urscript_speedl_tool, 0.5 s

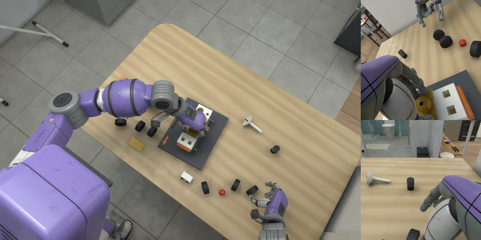R 276 973 97, -29 86 42, 82 0 57, 38, tips 15 11 125, 15 83 126, 6 43 74, -10 40 66. L 44 943 305, -1 100 1, -95 -1 30, 34, tips 15 -22 124, 24 -71 125, 6 -71 125, -10 -40 64. Base. Camera 1058, 0 94 34, 100 0 0

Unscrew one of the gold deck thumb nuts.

speedl(in_tool([0.000, 0.000, 0.000, 0.00, 0.00, 0.00]), a=5) # right
rq_move(154) # right
set_thumb([0.000, 0.000, 0.000]) # right
set_index([0.000, 0.000, 0.000]) # right
set_middle([0.000, 0.000, 0.000]) # right
set_ring([0.000, 0.000, 0.000]) # right
speedl(in_tool([-0.001, 0.001, 0.001, 0.00, 0.00, 1.76]), a=5) # left
rq_move(162) # left
set_thumb([0.000, 0.000, 0.000]) # left
set_index([0.000, 0.000, 0.000]) # left
set_middle([0.000, 0.000, 0.000]) # left
set_ring([0.000, 0.000, 0.002]) # left
set_base([0.000, 0.000, 0.000])
